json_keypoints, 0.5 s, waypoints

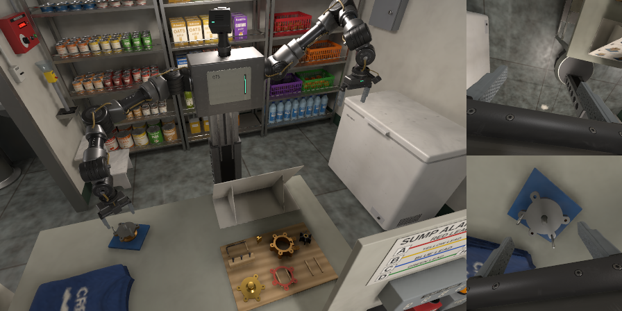R 474 -593 149, 0 0 -100, -49 87 0, 100. L 370 519 480, 0 0 -100, 0 -100 0, 110. Base. Camera 1247 -250 1023, -76 17 -63, 25 97 -4
{"right": {"points": [473.5, -593.0, 268.5, 503.0, -645.4, 148.7, 444.4, -541.2, 148.4]}, "left": {"points": [369.7, 518.7, 600.4, 369.6, 453.7, 480.4, 369.6, 583.7, 480.4]}, "base": [0.0, 0.0, 0.000]}

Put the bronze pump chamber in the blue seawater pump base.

{"right": {"points": [475.0, -592.7, 268.1, 501.9, -646.4, 148.2, 448.4, -539.5, 147.9]}, "left": {"points": [369.8, 518.8, 600.5, 369.7, 453.8, 480.5, 369.7, 583.8, 480.5]}}
